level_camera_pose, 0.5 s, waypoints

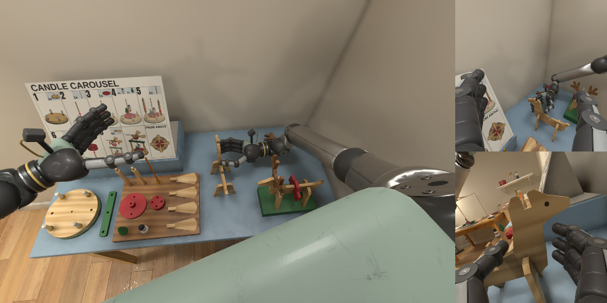R -20 665 425, -99 1 -16, -15 27 95, 63, tips 0 -42 145, 23 38 146, 0 38 146, -23 39 146. L -245 364 286, 73 7 68, 68 5 -73, 126, tips 0 76 145, 23 -74 147, 0 -74 147, -23 -74 147. Base. Camera 777, 0 83 55, 100 0 0
R495666356401501484485527595063t500500500i500500500m500500500r500500500 L439591322573507568568505427126t500500500i500500500m500500500r500500500 B500500500

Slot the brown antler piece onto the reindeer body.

R502666359401506484486527595063i500502500m500502500r500502500
